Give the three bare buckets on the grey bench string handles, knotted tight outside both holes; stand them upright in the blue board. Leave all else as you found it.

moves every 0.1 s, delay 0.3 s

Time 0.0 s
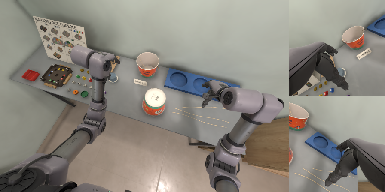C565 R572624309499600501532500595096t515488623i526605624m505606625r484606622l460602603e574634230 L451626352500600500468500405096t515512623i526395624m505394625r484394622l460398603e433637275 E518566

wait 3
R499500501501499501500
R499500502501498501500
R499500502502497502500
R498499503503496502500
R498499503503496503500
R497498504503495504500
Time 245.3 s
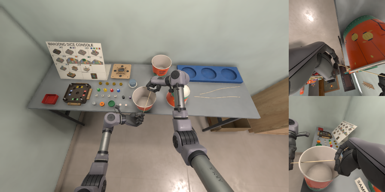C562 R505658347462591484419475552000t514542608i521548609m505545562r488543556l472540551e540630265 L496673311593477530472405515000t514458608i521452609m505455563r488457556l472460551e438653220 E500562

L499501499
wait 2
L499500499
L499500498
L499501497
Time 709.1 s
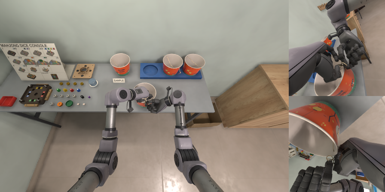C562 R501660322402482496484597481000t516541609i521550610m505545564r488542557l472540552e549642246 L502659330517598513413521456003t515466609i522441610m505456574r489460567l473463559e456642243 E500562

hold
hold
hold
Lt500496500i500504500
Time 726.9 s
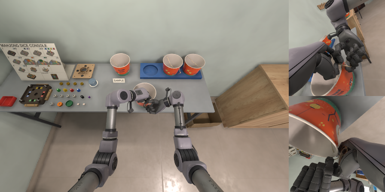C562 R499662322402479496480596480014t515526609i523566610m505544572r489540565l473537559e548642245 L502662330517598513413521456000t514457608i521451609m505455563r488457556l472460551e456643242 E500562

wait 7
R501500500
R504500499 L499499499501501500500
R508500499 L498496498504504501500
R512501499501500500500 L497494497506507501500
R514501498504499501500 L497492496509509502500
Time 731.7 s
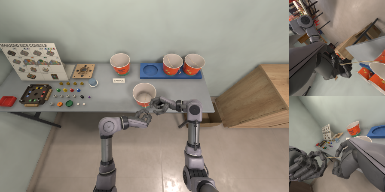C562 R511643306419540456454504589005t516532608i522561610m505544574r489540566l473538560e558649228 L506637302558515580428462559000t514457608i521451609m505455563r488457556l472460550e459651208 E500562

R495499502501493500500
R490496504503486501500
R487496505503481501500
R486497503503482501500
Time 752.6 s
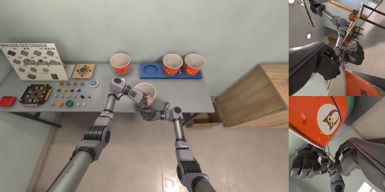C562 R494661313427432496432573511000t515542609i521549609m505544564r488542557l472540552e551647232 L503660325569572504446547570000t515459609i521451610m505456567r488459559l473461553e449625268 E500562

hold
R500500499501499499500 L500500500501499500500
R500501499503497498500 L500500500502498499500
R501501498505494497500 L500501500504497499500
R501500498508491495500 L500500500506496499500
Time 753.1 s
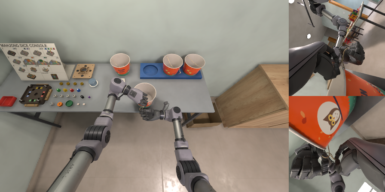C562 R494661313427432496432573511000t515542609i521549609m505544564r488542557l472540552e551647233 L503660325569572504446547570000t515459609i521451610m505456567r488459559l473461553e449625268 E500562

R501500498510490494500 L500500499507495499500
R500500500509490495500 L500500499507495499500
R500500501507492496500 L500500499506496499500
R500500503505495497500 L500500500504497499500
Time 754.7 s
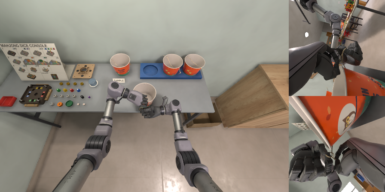C562 R494661313423440477437577512000t515542609i521549609m505544564r488542557l472540552e551643242 L504660326569569522440538570000t515459609i521451610m505456567r488459559l473461553e448633258 E500562

R502500504496506502500 L500500500499501500500
R502500504498503501500 L500500501498501500500
R503500504 L500500501498501500500
L500500501499501500500
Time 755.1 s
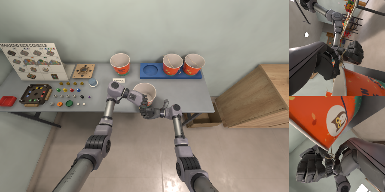C562 R494661315425434493434574513000t515542609i521549609m505544564r488542557l472540552e551646236 L504660326569569521440538570000t515459609i521451610m505456567r488459559l473461553e448633259 E500562

R501500502 L500500500499501500500
hold
hold
hold
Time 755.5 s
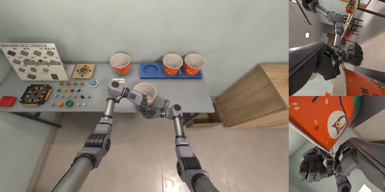C562 R495661316425434495434574513000t515542609i521549609m505544564r488542557l472540552e551646236 L504660326570569519441540570000t515459609i521451610m505456567r488459559l473461553e448632260 E500562

R501500501500499501500 L500499500499501500500
R502499502500498501500 L500499500497501500500
R503498503501496502500 L500498501495502499500
R503498504501494503500 L500497501493502499500
R504498505501493504500 L500497502492502499500
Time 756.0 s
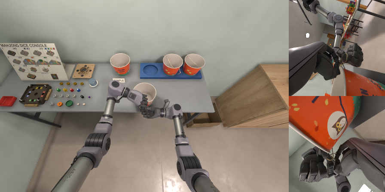C562 R495661316426433494433573513000t515542609i521549609m505544564r488542557l472540552e552646237 L503660325570570517442541570000t515459609i521451610m505456567r488459559l473461553e448631261 E500562

R504498506501493503500 L500497502493502500500
R504499505501494503500 L500498501494501500500
R504499505500494502500 L500499501495500500500
R503499503500496501500 L500500500496500500500
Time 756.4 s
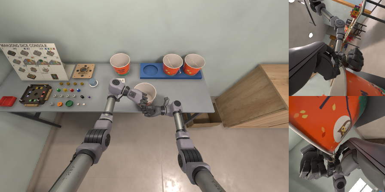C562 R497660318430430486428569507000t515542609i521549609m505544564r488542557l472540552e553641247 L504659326571570507445549567000t515459609i521451610m505456567r488459559l473461553e448627266 E500562

R502499502500497501500 L500499501498500500500
hold
hold
hold
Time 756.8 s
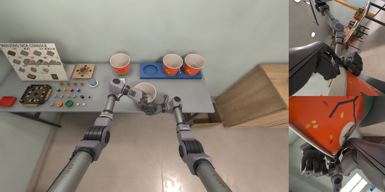C562 R498659319433428482426568503000t515542609i521549609m505544564r488542557l472540552e554637254 L504659326571570503445553564000t515459609i521451610m505456567r488459559l473461553e448625267 E500562

R500501500499499499500 L500501500
R500502501498498498500 L500501500
R501503502496497496500 L500501500
R502503501494495494500 L500502500
R503504501493493492500
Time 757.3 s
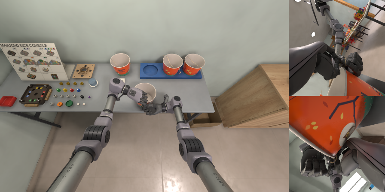C562 R498660319433428481426568501000t515542609i521549609m505544564r488542557l472540552e554636256 L504659326571570503445553564000t515459609i521451610m505456567r488459559l473461553e448625268 E500562

R503504502492492490500 L500502500
R502504502492491488500
R502503501493491489500 L500501500
R501503500494494492500 L500501500
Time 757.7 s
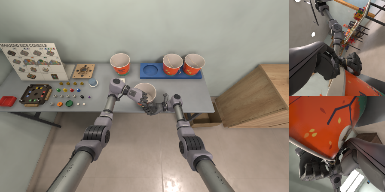C562 R499662320428433482434574489000t515542609i521549609m505544564r488542557l472540552e554632260 L504659326571570503445553564000t515459609i521451610m505456567r488459559l473461553e448625268 E500562

R501501501496496494500
R500501500
hold
hold
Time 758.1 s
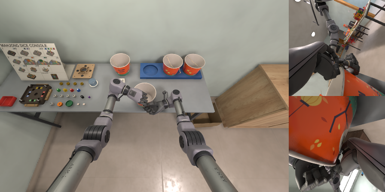C562 R499663320421442480447581475000t515542609i521549609m505544564r488542557l472540552e554629264 L504660326571570503445553564000t515459609i521451610m505456567r488459559l473461553e448624268 E500562

hold
hold
Lt501500498i500500498m500500502r500500502l500500502
Lt501505499i501493499m500500506r500501505l500501504
Lt500509500i501489500m500500507r500502507l500501505
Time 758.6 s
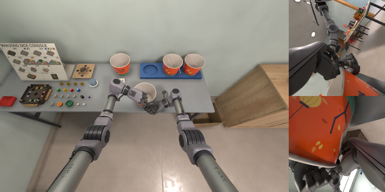C562 R499663321420443480449582473000t515542609i521549609m505544564r488542557l472540552e553628264 L504660326571570503445553564000t515459609i521451610m505456567r488459559l473461553e448624268 E500562

Lt501508500i501490501r500501505l500501504
Lt500505500r500500503
Lm500500501
hold
Li500501500
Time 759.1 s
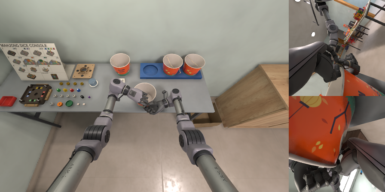C562 R499663321420443480449582473000t515542609i521549609m505544564r488542557l472540552e553629264 L504660326571570503445553564003t515467608i522440609m505456574r489460565l473463559e448624268 E500562

hold
Lt500499500
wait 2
L499498500
L496496500
L494495499
L493494499
L495494500
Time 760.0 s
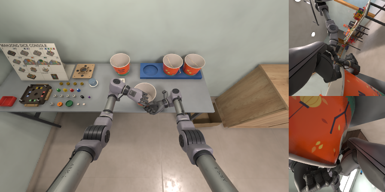C562 R499663321420443480449582473000t515542609i521549609m505544564r488542557l472540552e553629264 L504660326571570503445553564004t516467608i522440610m505456574r489460566l473463559e448625268 E500562

L496496500
hold
hold
hold
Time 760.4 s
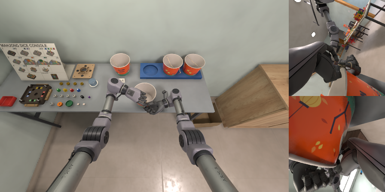C562 R499663321420443480449582473000t515542609i521549609m505544564r488542557l472540552e553629264 L501657326571570503445553564004t516467608i522440610m505456574r489460566l473463559e447625267 E500562

hold
L501499501496498501500i500501500
L502499502492495504500i500501500
L504500504487491507500i500500499
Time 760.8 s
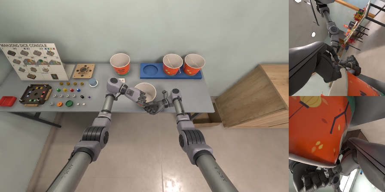C562 R499663321420443480449582473000t515542609i521549609m505544564r488542557l472540552e553629264 L500657326571570503445553564004t516467608i522440610m505456574r489460566l473463559e447626267 E500562

L505501505481487510500i500499500
L505501506477485512500
L506501507477484512500
L506501507478485511500
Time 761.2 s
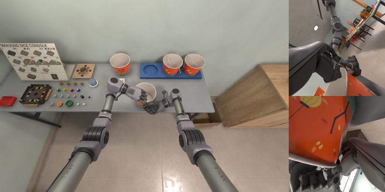C562 R499663321420443480449582473000t515542609i521549609m505544564r488542557l472540552e553629264 L502657327564577497432558546003t516467608i522441609m505456574r489460566l473463559e447626267 E500562

L506503505480487510500
L505505503487491507500
L504506501493495504500
L503506499
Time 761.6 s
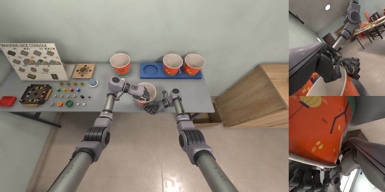C562 R499663321420443480449582473000t515542609i521549609m505544564r488542557l472540552e553629264 L503658329554583485418556515004t516467608i522440610m505456574r489460566l473463559e448626267 E500562

L502504499
L501502500500499500500
hold
L500500500500500500500
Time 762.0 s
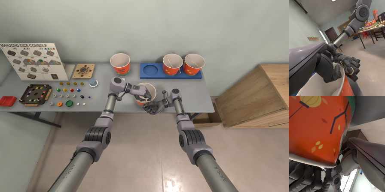C562 R499663321420443480449582473000t515542609i521549609m505544564r488542557l472540552e553629264 L505660329551584480415552504004t516467608i522440610m505456574r489460566l473463559e449626267 E500562

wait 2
L501501500
L501502500
L502504499
L502504499
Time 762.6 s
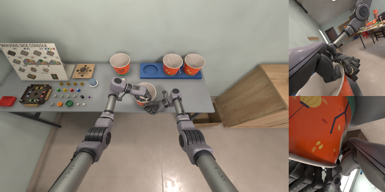C562 R499663321420443480449582473000t515542609i521549609m505544564r488542557l472540552e553629264 L505661329551584480415552504004t516467608i522440610m505456574r489460566l473463559e449626266 E500562

L502504499
L502503499
hold
hold
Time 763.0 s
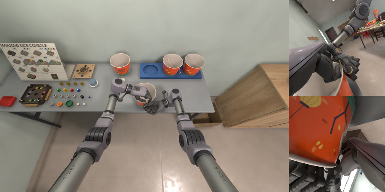C562 R499663320420443480449582473000t515542609i521549609m505544564r488542557l472540552e553629264 L506662329551584480415552504004t516467608i522440610m505456574r489460566l473463559e450626266 E500562

hold
L499500500
L499501499
hold
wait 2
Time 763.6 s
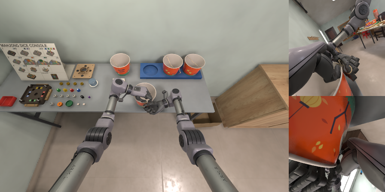C562 R499663321420443480449582473000t515542609i521549609m505544564r488542557l472540552e553629264 L506663328551584480415552504004t516467608i522440610m505456574r489460566l473463559e450626266 E500562

Lt500499500i500502500
Lt500495500i500505500
hold
Li500505500
Lt500497500i500505500
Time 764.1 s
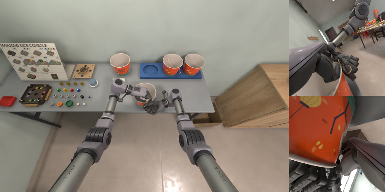C562 R499663321420443480449582473000t515542609i521549609m505544564r488542557l472540552e553629264 L506663328551584480415552504001t516466608i522442610m505456574r489460566l473463559e450627266 E500562

Lt500497500i500505500
Lt500497500i500505499
Lt500496500i500505499
Lt500496500i500505498
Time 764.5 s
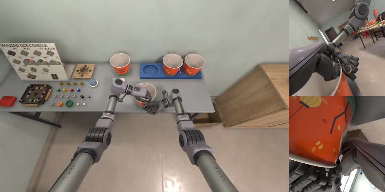C562 R499663321420443480449582473000t515542609i521549609m505544564r488542557l472540552e553629264 L506663328551584480415552504000t516462608i521447610m505456574r489460566l473463559e450626266 E500562

Lt500495499
Lt500495499
Lt500498499i500502499
Lt501496497i500504497m500500499r500500499l500500499
Lt501495497i500505496m500500497r500500497l500500498
Li500506496l500500497
Lt501494497m500500497r500500497
Lt501493497i499507496m500500497r500500497l500500498
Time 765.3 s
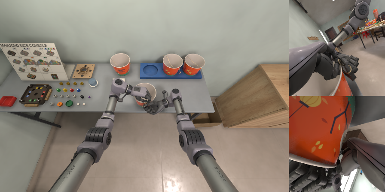C562 R499663321420443480449582473000t515542609i521549609m505544564r488542557l472540552e553629264 L506663328551584480415552504000t515459609i521450610m505456574r489460566l473463559e450626266 E500562

Lt502493496m500500497l500500498
Lm500500497r500500497l500500498
Lm500500497r500499497l500500498
Lm500500497l500499498
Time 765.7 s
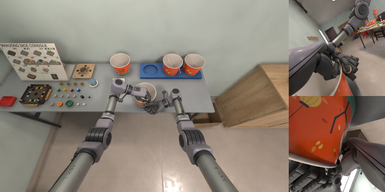C562 R499663321420443480449582473000t515542609i521549609m505544564r488542557l472540552e553629264 L506663328551584480415552504000t514458608i521451609m505456570r489460562l473463556e450627266 E500562

Lm500500497r500499497l500499498
L499499500m500500497r500499498
L498498500r500499498l500499499
L497497500m500499498r500499499l500499499
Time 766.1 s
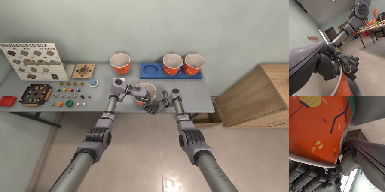C562 R499663321420443480449582473000t515542609i521549609m505544564r488542557l472540552e553629264 L506663328551584480415552504000t514458608i521451609m505456566r488459558l473462553e450627266 E500562

Lr500499499
L499498500l500499499
hold
hold
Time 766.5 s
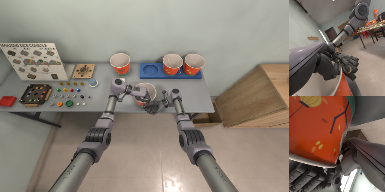C562 R499663321420443480449582473000t515542609i521549609m505544564r488542557l472540552e553629264 L505662328551584480415552504000t514458608i521451609m505456563r488458556l473461552e450627266 E500562

hold
L500500501
L500499502
hold
hold
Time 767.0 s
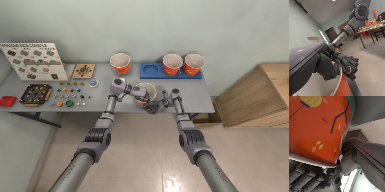C562 R499663321420443480449582473000t515542609i521549609m505544564r488542557l472540552e553628264 L505662328551584480415552504000t514458608i521451609m505455563r488457556l472460551e449627266 E500562

L500499501
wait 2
Rt502504498i500497498m500500501r500500501
Rt501499499i500502499m500499504r500499504l500499503
Rt501493499i501509500m500498508r500499505l500499505
Rt501492500i501511501m500499508r500499506
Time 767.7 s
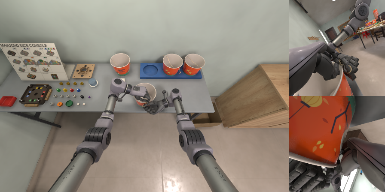C562 R499663321420443480449582474000t515542609i521549609m505544564r488542557l472540552e553628264 L505662329551584480415552504000t514458608i521452609m505455563r488457556l472460551e449626266 E500562

R500500499t501492500i501510501m500500506r500499506l500499504
Rt500496500i500505500m500501503l500499503
Ri500501500
hold
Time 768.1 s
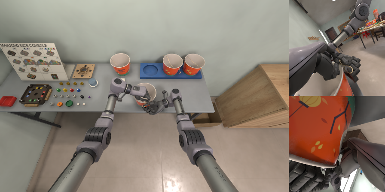C562 R499663320420443480449582473002t516534608i522559610m505543573r489540564l473538557e553629264 L505662329551584480415552504000t514458608i521451609m505455563r488457556l472460551e449626266 E500562

hold
R500500500t500501500
R500500499 L500500499
R500500498
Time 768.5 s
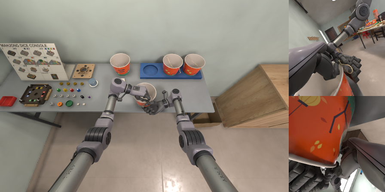C562 R499663320420443480449582473005t515532608i522560610m505543574r489540566l473538559e553629264 L505662329551584480415552504000t514458608i521451609m505455563r488457556l472460551e449626266 E500562

L500501499
hold
R501501500
R504502500
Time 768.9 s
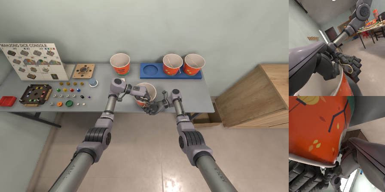C562 R499663320420443480449582473004t516533608i522560610m505544574r489540566l473538559e553630263 L505662328551584480415552504000t514458608i521451609m505455563r488457556l472460551e449627266 E500562

R508502500502500499500 L500499500502500500500
R513501501506501497500 L500498499506500501500
R516496500510503494500 L499497498511500502500
R517489497514505491500 L499495496515500502500
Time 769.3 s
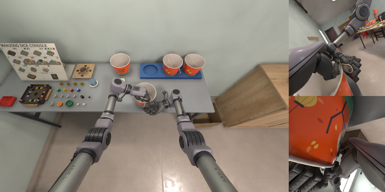C562 R501664320420444479449582474004t516533608i522560610m505544574r489540566l473538559e554630263 L505662329551584481415552504000t514458608i521451609m505455563r488457556l472460551e449627266 E500562

R516483495518506490500 L499495495518501502500
R516479495522506489500 L499495495523501503500
R518474496527505488500 L498494495528502504500
R514476500531499490500 L499496492532505503500
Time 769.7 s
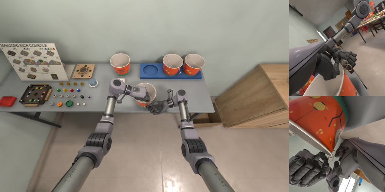C562 R507661319414456475457590490004t516533608i522560610m505544574r489540566l473538559e557636255 L504660328548587495413548513000t514458608i521451609m505455563r488457556l472460551e450631261 E500562

R509481507535492494500 L499499489536509503500
R503486514536485497500 L498503489538512503500
R500489516537481498500 L498505488540514504500
R498491516537479499500 L499506488540515504500
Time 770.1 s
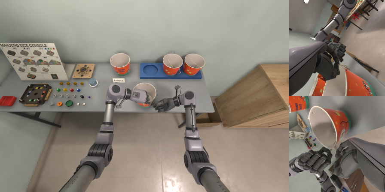C562 R513653319409486461471589535004t516533608i522560610m505544574r489540566l473538559e560642245 L504658326545582536413530540000t514458608i521451609m505455563r488457556l472460551e451641247 E500562

R497490516539477499500 L499507487541516504500
R496492516537477498500 L498508489541517503500
R494495515535478497500 L498509490541517503500
R491500514532477497500 L498511492541518504500
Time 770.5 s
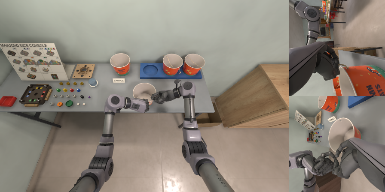C562 R514650324422512438459565564004t516533608i522560610m505544574r489540566l473538559e558637254 L504659322551558564422498563000t514458608i521451609m505455563r488457556l472460551e451646236 E500562

R488506514528476496500 L499513493540519504500
R485510515525477494500 L499514495539521504500
R484511514524478494500 L498515496539521504500
R484512513523478494500 L498515496539520505500
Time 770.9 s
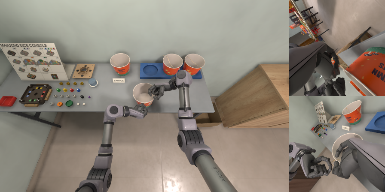C562 R512650330446548430437533571004t516533608i522560610m505544574r489540566l473538559e552628264 L503662319567519572441454567000t514458608i521451609m505455563r488457556l472460551e450649225 E500562

R485512512521478494500 L499513496537519504500
R489509509517483495500 L500509498528515503500
R493506506512489497500 L500506499519510503500
R496504503507494498500 L501503499511506502500
